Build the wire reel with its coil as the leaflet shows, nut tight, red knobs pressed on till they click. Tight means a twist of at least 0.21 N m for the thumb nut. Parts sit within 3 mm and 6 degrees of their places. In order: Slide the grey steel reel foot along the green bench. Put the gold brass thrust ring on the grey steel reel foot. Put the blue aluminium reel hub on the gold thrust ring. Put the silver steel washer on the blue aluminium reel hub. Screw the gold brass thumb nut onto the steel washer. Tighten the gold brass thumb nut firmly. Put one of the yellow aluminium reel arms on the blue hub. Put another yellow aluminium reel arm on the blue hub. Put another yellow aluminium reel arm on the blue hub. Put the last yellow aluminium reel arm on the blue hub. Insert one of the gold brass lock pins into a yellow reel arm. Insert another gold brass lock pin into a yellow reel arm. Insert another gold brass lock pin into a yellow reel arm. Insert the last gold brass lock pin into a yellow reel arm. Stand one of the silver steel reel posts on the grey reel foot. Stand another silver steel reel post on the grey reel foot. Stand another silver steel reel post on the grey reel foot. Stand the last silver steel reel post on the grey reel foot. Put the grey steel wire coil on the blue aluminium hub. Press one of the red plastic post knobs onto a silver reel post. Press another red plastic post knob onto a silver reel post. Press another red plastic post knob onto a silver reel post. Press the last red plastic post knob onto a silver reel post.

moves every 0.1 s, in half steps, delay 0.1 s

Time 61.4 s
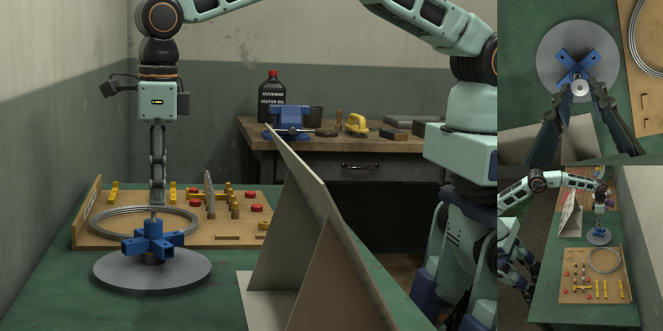C512 R464562491500600500487500599027e543468522

R494506498
hold
hold
hold
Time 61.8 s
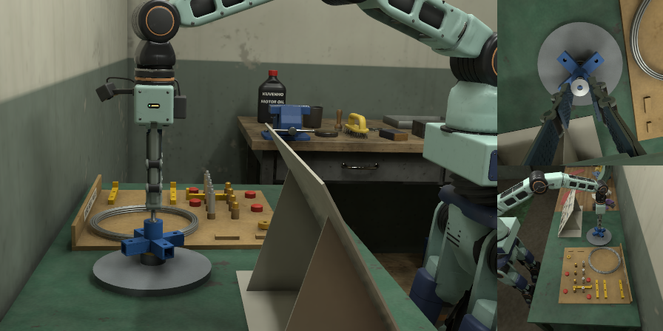C512 R463563490500600500487500599027e542471522

hold
R500502500
R500504500
R500506500
R500506500
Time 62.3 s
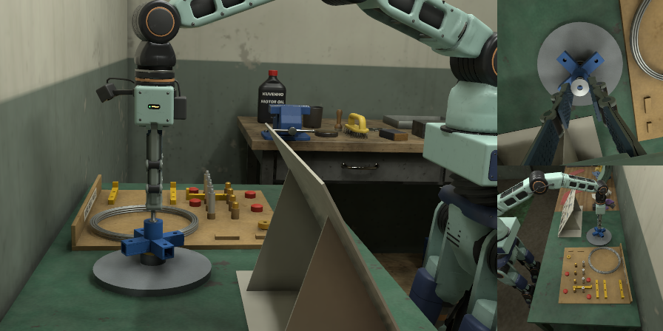C512 R463564490500600500487500599027e542471522

R500504500
R500504500
R498506499
R498506499
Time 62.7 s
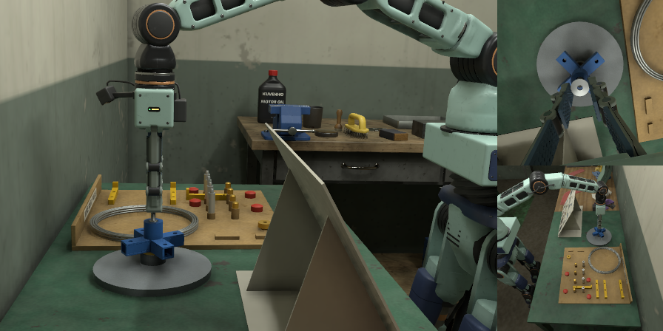C512 R463565490500600500487500599027e542471522

R500506500
R500506500
R500506500
R500506500
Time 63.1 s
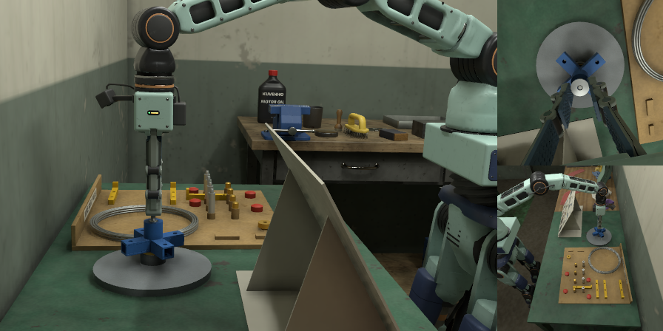C512 R462566490500600500487500599027e541472522

R500508500
R500508500
R500508500
R502508501
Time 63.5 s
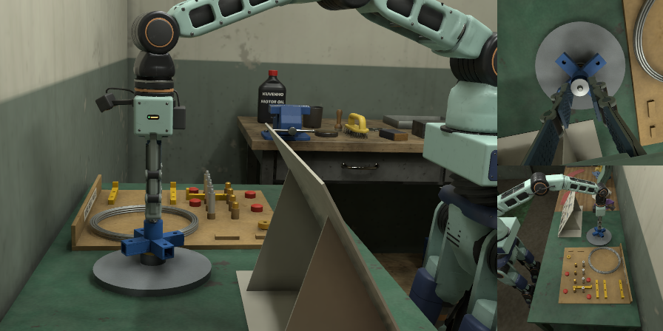C512 R462568490500600500487500599027e541473521

R502508501
R500506500
hold
R500502500
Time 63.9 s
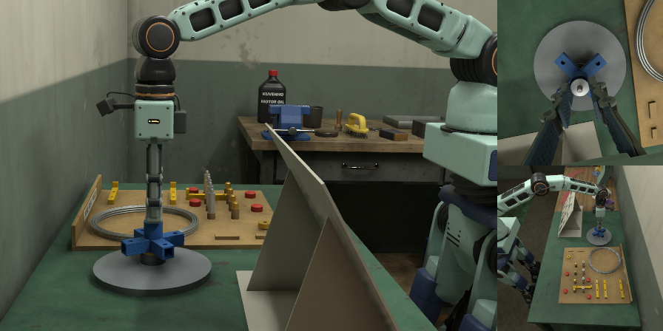C512 R463570490500600500487500599027e541473521

hold
hold
R500500500500500500515
R500500500500500500507
hold
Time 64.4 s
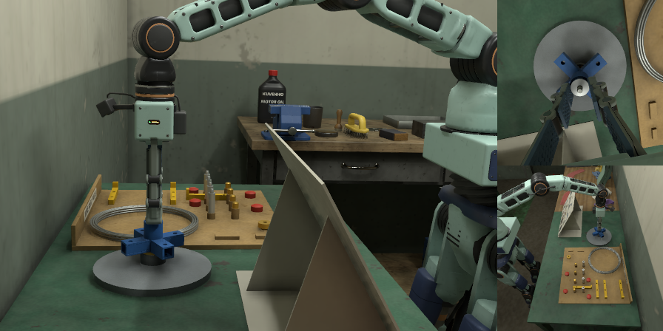C512 R463570490500600500487500599030e541474521

hold
R500500500500500500510
R500498500
hold
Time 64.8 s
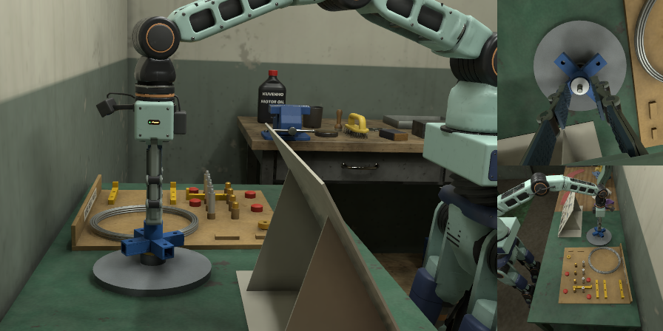C512 R463570490500600500487500599035e541474521

hold
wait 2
R500492500
R500484500500500500504
R500474500
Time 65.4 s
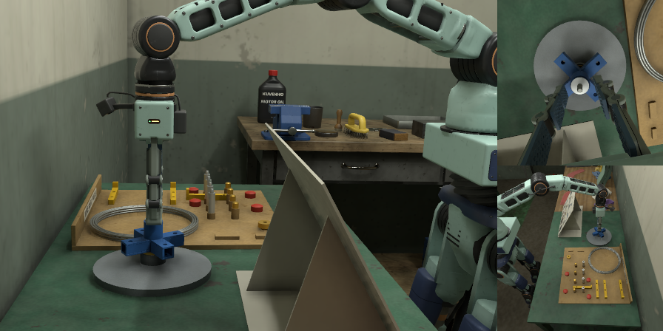C512 R463569490500600500487500599044e541473521

R499470502
R504470508
R510472514
R519478525
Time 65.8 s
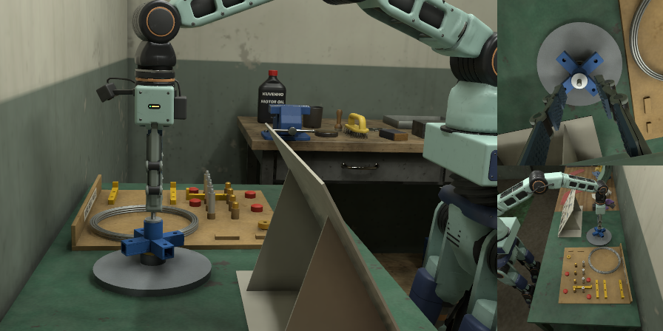C512 R463563491500600500487500599048e542470522

R526486534
R531496545501500498503
R534504550
R535508552
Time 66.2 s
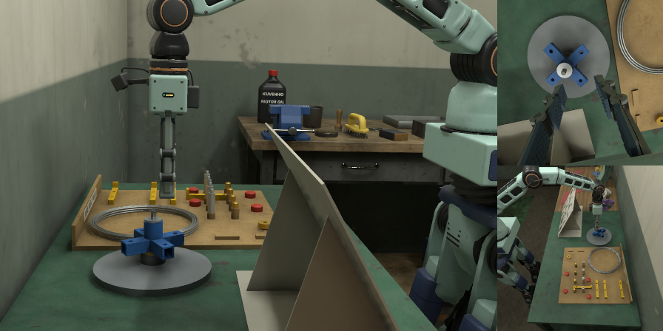C512 R468560498500600500487500599049e546460526

R537508551500500500495
R539508553
R537506553
R536506550503500499505
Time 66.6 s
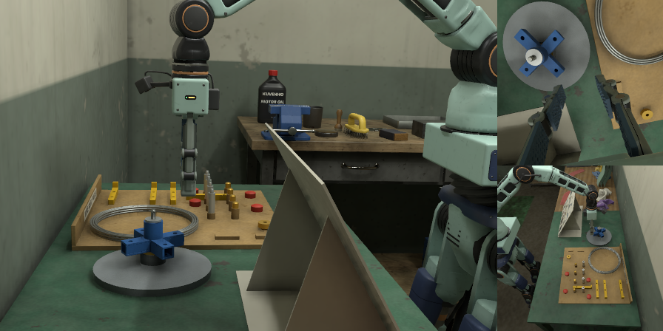C512 R476562509500600500487500599051e551450532

R537508551
R537508553
R535508552
R538512549500502500500
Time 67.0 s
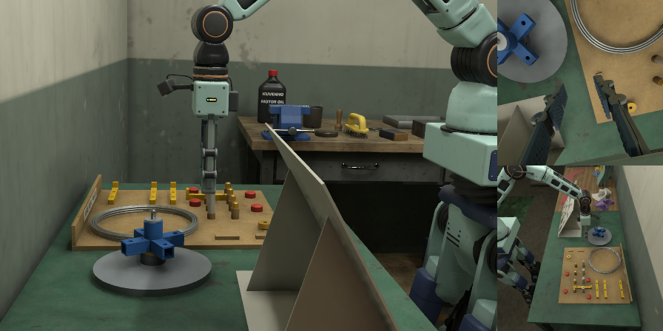C512 R484563521500600500487500599046e555443537

R539516545500504500500
R540520543501508498500
R540522543501510498500
R541528540500512500500
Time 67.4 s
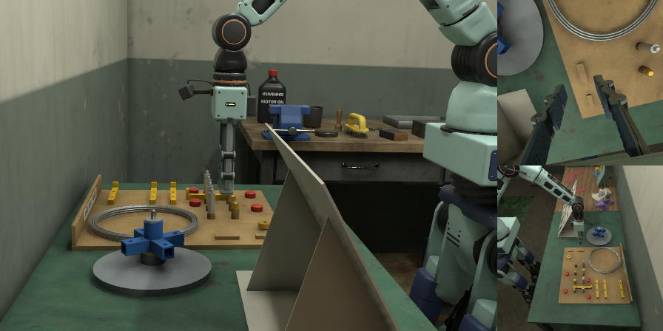C512 R492567531500600500491500600046e558439542

R543530536500514500500
R543530536501516498500
R541528535501514498500
R540528533500512500500
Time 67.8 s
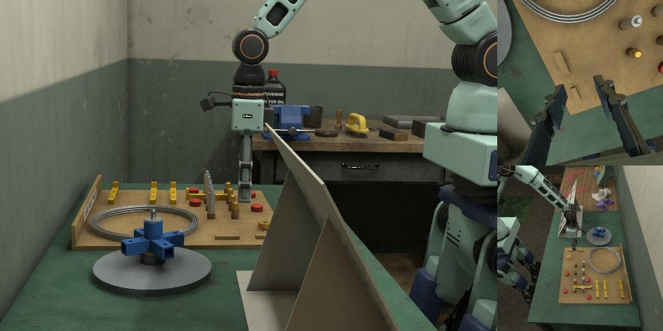C512 R502573539500600500501500600046e560437545

R536524529500512500500
R528520524500510500500
R523516520500508500500
R518514517501506498500
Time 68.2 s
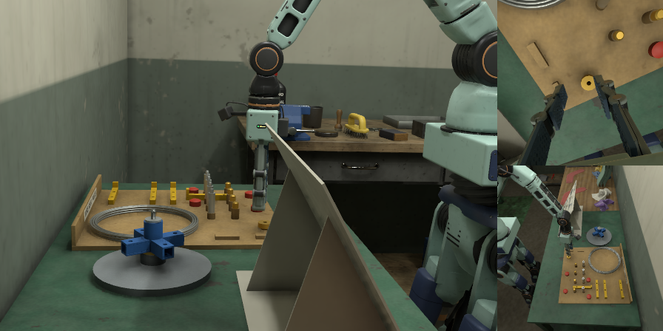C512 R509578546500600500510500600046e560437547

R513508513501504498500
R506506506500502500500
R502502501
hold
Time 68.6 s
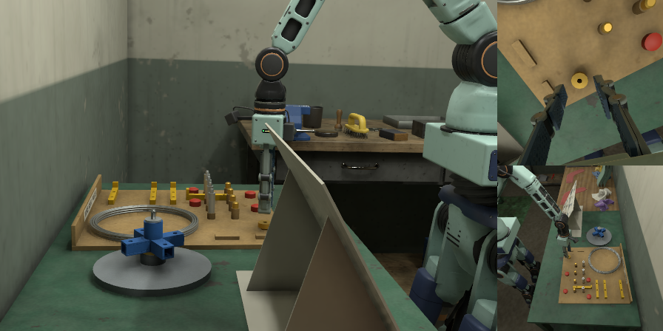C512 R512581549500600500513500599046e560437548

hold
R500504500
R500508500500500500503
R500514500
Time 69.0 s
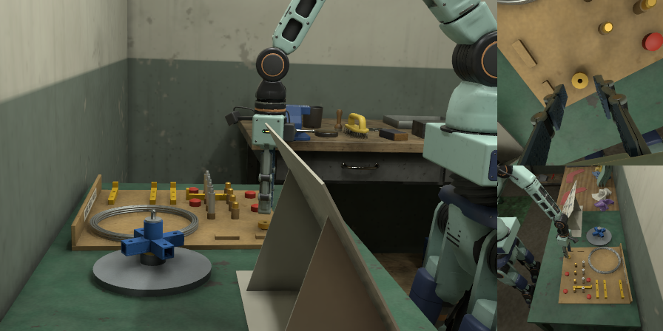C512 R512581548500600500513500599046e560437548

R500518500500500500495
R500522500
R500524500500500500493
R500524500
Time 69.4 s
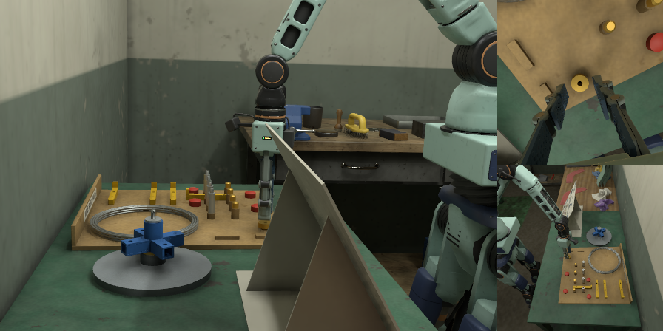C512 R512585548500600500513500599041e557439548

R500520500
R500514500
R500510500
R500506500
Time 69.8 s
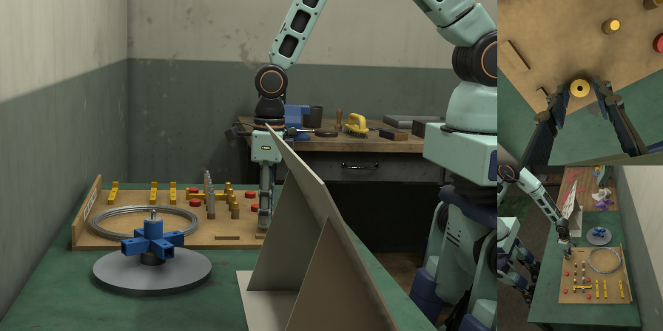C512 R512589548500600500513500599040e555442548

hold
hold
R502500501500500500481
hold
R500500500
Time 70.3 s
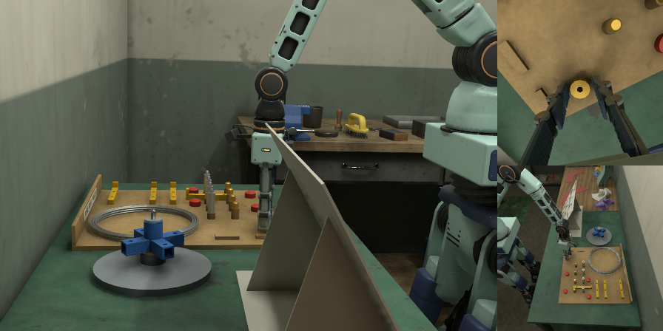C512 R512590548500600500513500599040e554443548

hold
hold
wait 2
R500500500500500500490
hold
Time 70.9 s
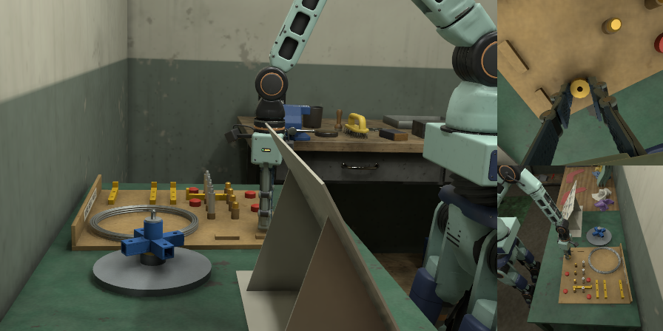C512 R512590548500600500513500599028e554443548

hold
hold
hold
R500492500500496500500
R500486500500494500500
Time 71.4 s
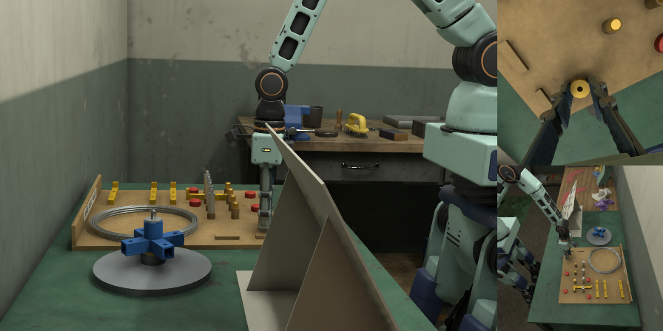C512 R512590548500600500513500599028e554443548

R500478500500490500500
R500472500500486500500
R498464499500482500500
R496460499500480500500
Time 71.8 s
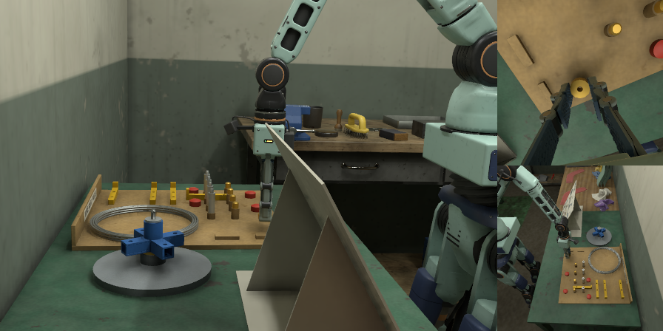C512 R512584548500600500504500600028e557440549

R493458496500474500500
R491462490501470498500
R484470486501468498500
R477480481500466500500
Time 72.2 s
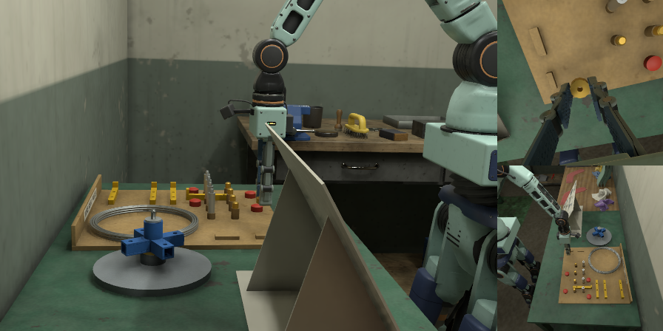C512 R510576547500600500483500599028e562435550

R474484478500464500500
R476486477500466500500
R476488477500466500500
R476488479499466502500
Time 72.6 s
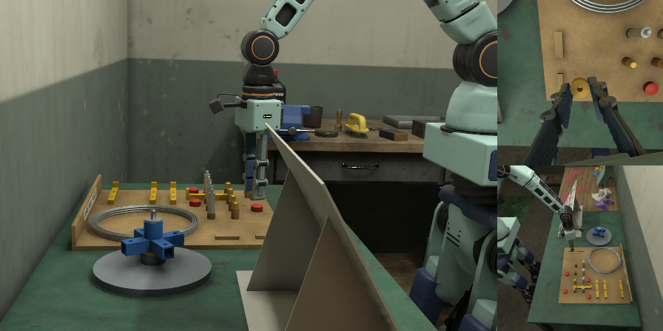C512 R505572542500600501458500591028e562435551

R476488479498464499500
R474486478498464499500
R474486478500466500500
R476488477499466502500
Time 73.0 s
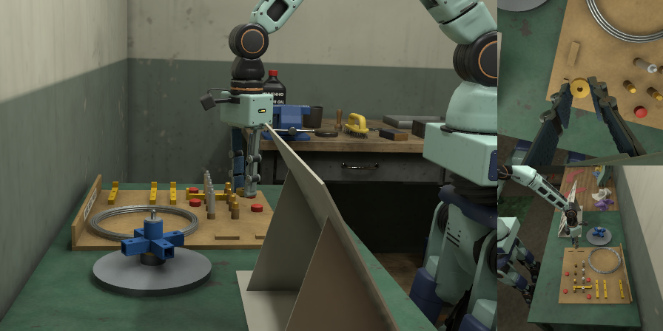C512 R500569537501600500435500576028e560437552

R478488478499464502500
R476488479500464500500
R474486478500466500500
R474486476500466500500
